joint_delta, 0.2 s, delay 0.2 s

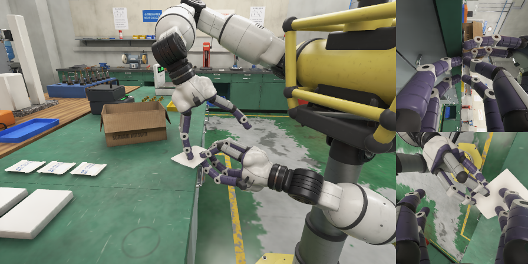R joints -58 145 57 117 -43 75 -110, 423 -192 77, -46 7 -88, 87 -14 -47, 202, tips 29 -117 235, 29 117 234, -29 117 234, -29 -116 235. L joints -23 -4 -39 130 -151 32 -43, 449 -190 1, 63 -78 0, 0 0 100, 0, tips 30 14 233, 29 -11 232, -29 -13 233, -29 11 233. Torso joints 560. Camera 698 477 376, -27 -89 -36, -96 29 1

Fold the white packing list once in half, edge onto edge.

R498500500499502501498500t500500500i500500500m500501500r500500500 Lt500494497i500508497m500510496r500490496
